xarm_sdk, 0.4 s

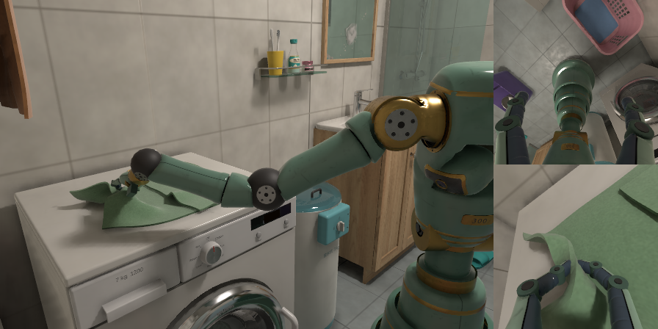R -44 -761 904, -57 -62 -54, -47 78 -41, 0, tips 0 -6 94, 0 4 94. L 358 -4 1022, 0 0 -100, 0 -100 0, 83, tips 0 50 96, 0 -49 97. Camera 711 -394 1204, -95 -8 -30, -7 100 -3
right.set_servo_cartesian([-43.9, -760.9, 903.9, -143.0, -47.4, -178.0])
right.set_gripper_position(0)
right.move_thumb(0.0, -6.4, 94.3)
right.move_index(0.0, 4.2, 94.2)
left.set_servo_cartesian([357.6, -3.6, 1021.7, -179.9, 0.1, 0.0])
left.set_gripper_position(850)
left.move_thumb(0.0, 49.7, 96.4)
left.move_index(0.0, -49.3, 96.7)

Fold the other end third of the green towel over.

right.set_servo_cartesian([-64.4, -742.5, 903.9, -137.1, -44.4, -183.5])
right.move_thumb(0.0, 15.9, 78.3)
right.move_index(0.0, -25.7, 67.1)
left.set_servo_cartesian([357.6, -3.9, 1021.7, -179.9, 0.1, 0.0])
